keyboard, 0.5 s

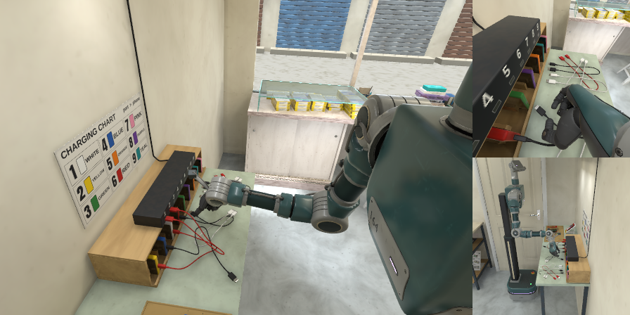R -115 686 707, -52 86 -1, 29 19 94, 11, tips 17 29 106, 17 66 108, 7 44 75, -10 40 66, -22 39 59. Base. Camera 731, 2 54 84, 100 -3 0

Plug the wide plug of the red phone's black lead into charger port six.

> a9 f23 w4 i9 l1
